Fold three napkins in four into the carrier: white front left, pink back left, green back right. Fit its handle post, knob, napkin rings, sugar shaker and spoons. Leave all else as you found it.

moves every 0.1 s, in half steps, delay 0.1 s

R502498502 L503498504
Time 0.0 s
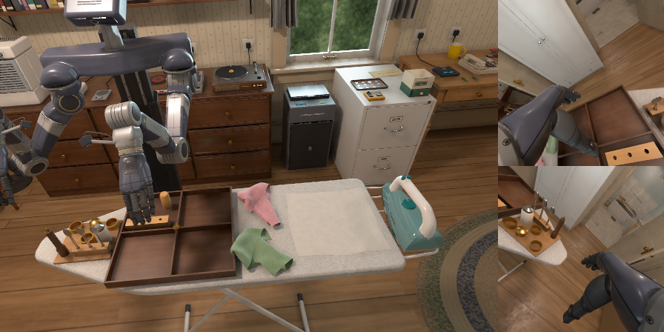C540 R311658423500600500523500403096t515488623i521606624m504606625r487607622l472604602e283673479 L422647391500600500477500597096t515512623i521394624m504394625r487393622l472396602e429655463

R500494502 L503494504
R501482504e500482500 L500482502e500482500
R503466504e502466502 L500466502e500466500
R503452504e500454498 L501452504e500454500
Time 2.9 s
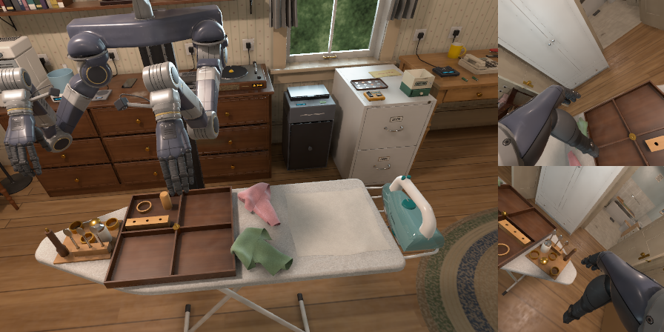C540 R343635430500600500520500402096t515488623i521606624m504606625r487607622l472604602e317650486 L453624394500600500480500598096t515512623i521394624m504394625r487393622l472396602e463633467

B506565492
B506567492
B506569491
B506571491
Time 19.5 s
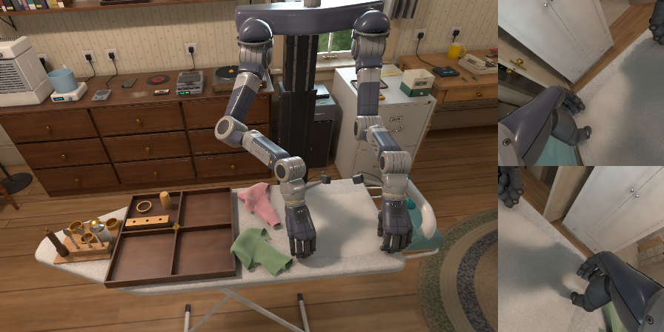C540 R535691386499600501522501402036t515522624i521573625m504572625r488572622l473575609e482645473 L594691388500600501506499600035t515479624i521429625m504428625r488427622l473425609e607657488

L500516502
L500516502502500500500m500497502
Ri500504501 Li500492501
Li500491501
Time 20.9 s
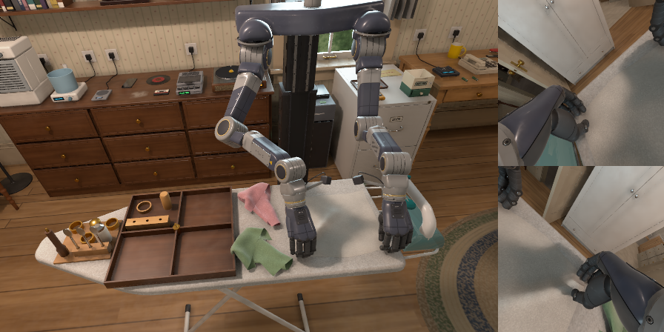C540 R535691385500600501522501402021t516531623i520569625m504566625r488564622l473566609e482645472 L594692387499600500507500600010t516462621i521438624m504436624r488438622l472436609e607658488

Rt501513495i500488497l500498500 Lt499514505i500495502m500497502r500496500l500496500
Rt500500501i500495499m500498500r500497500l500497500 Li501491503m500494503
Rt499495503i500498501m500500501 Li501490503m500493503
Rt499493503i500499500 Lt499508501i501490502m500494502
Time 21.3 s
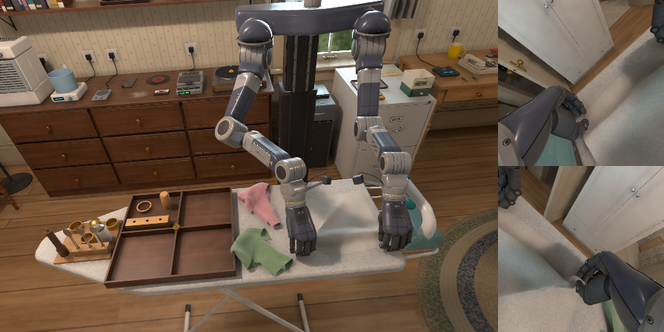C540 R536692386500600501522502402000t517545619i521561624m504560623r488560622l472562609e482645473 L594691387499600500507500600012t516465623i521439624m504437624r488435622l472433609e607658488

Rt499493503i500499501r500498500l500498500 Lt499508501i501491502m500494502
Rt499494502r500498500l500498500 Lt499508501i501491502
Rt500495502i500500501m500500501 Lt499506501i500490502
Lm500494502
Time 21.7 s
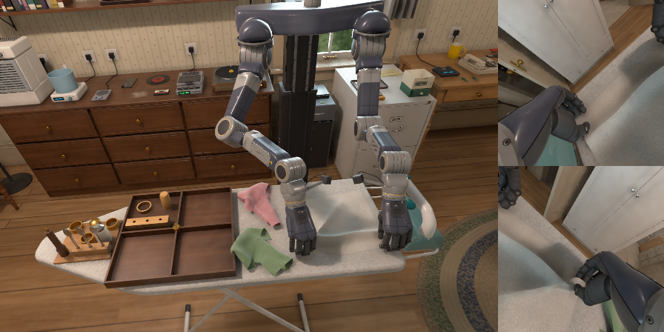C540 R536691386500600501522501402008t515537623i521561625m504560624r488558622l472560609e482645472 L594691388499600501507499600019t515471624i521437625m504436625r488434622l472432609e607658488

Rt500497501r500499500l500499500 Li500489502
Lt500505501
Rr500499500l500499500 Lm500495502
Rt500505499i500497500m500498500 L501510504
Rt501512496i500494498m500497499 L501500504t500505501i500490502
Rt502519493i499490497m501495498r500499500l500499500 L500492502m499495502
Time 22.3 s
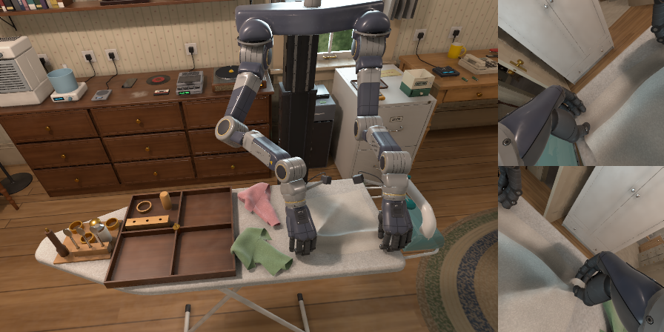C540 R536691386500600501522502402010t515535624i521560625m504560625r488556622l472558609e482645472 L594691388499600501507499600023t515472624i521434625m504434625r488434622l472432609e607658488

Rm501495498 L500486500t500499500
L500480502t500497499i500502500m499501500
Rl500499500 L500478502t500496500i500507499m500504499
Ri500491497r500499500 L500484502t500497500i500508499
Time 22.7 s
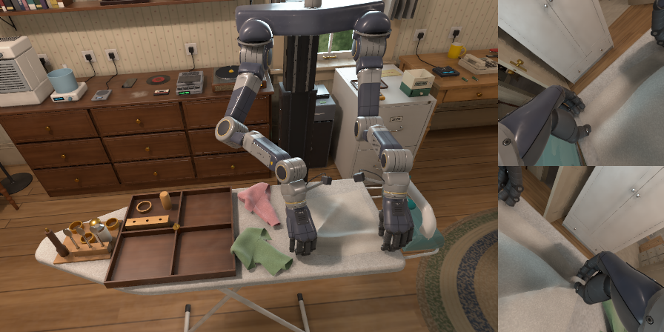C540 R536692385500600502522502402000t516542622i520558624m505557624r488555622l472557609e482645472 L594689388500600502507498600032t515474625i521426627m503430627r488434622l472432609e607657488

Lm501503499
Rm500496499
Rt501512495l500499500
hold
Rr500499500
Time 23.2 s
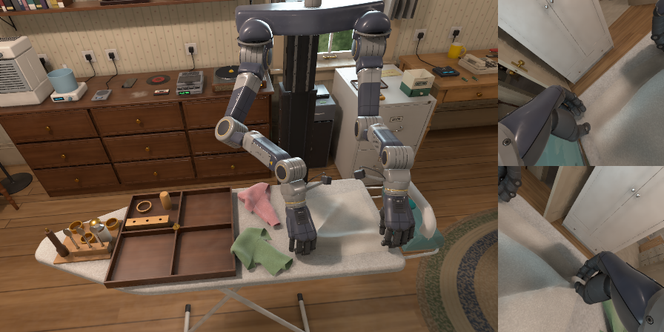C540 R536692385500600502522502402000t516543622i521559624m504557624r488555622l472556609e482645472 L594687388500600502507498600023t515472625i521434626m504434626r488434622l472432609e607657487

Ri500490497
hold
L500502502
Rt501513495i499490497m500496498
R499512506
hold
Rr500499500l500499500 L499498504t500505500i500495500m500495500r500495500l500494500
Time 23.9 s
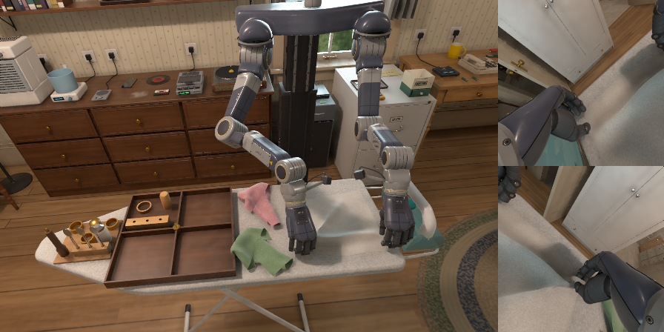C540 R536691385500600501522502402000t516542622i521558625m504556624r488554622l472556609e482645472 L594687388500600502507498600023t515472625i521434626m504434626r488434622l472432609e607657487

R497508507m500495498 L498496511498500500500t500512500i500489500m500488500r500490500l500488500
R497504507 L497496517r500489500
R499502504e499492496 L496494521
R499500504t501514494e499492494 L496494521498500498500
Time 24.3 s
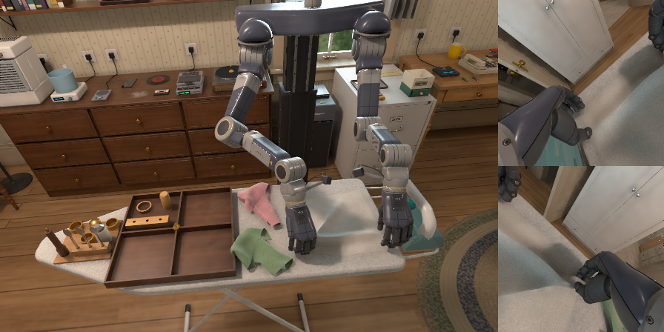C540 R535691386499600502522502402000t516543622i521558625m504556624r488553622l472555609e481645472 L594686390500600501507499600043t515482625i521424626m504423626r488424622l472421609e607658489

R499498504
hold
hold
hold
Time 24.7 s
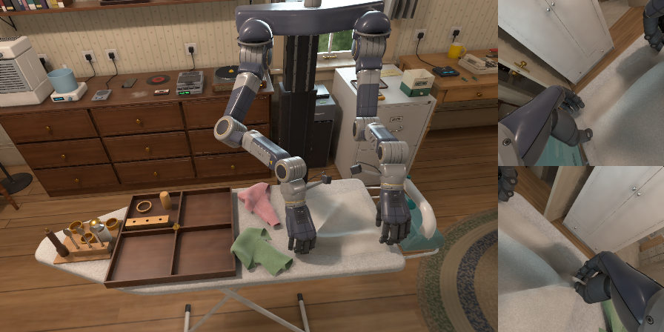C540 R535691386499600503522503402000t516543622i521557625m504556624r488553622l472555609e481644472 L593686392500600500507500600046t515484625i521423626m504422626r488422622l472421609e607660491

L498504500
R500500502 L498510498
Ri499490496 L497516496
L495520497502500502500
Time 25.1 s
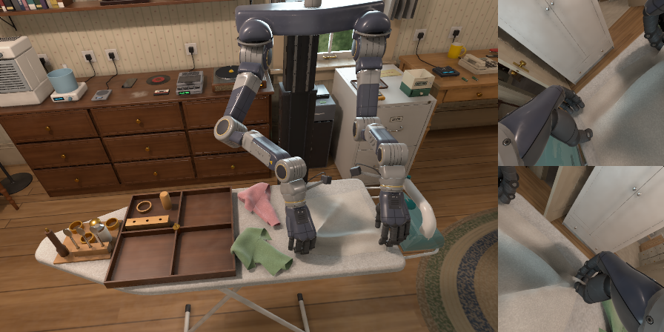C540 R535691386499600503522503402000t516543622i521557625m504556624r488553622l472555609e481644472 L593688391500600500507500600046t515484625i521423626m504422626r488422622l472421609e607660491

L498524498
L500524500500500500500
Ri500490497 L500520502
L501522506i500498500
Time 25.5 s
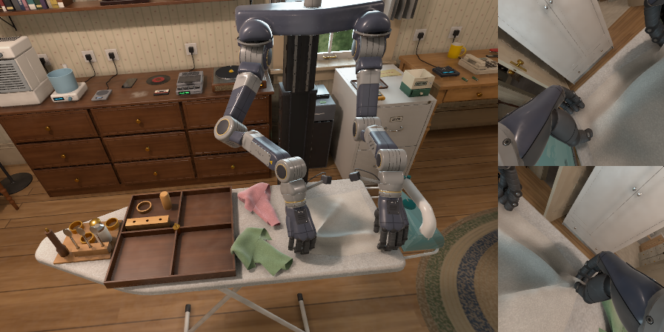C540 R535691386499600503522503402000t516543622i520557625m504556625r488553622l472555609e481644472 L592691390500600500507500600045t515484625i521425625m504424625r488422622l472421609e607660491

hold
Li500497500
Rm500494498r500499500l500499500
hold
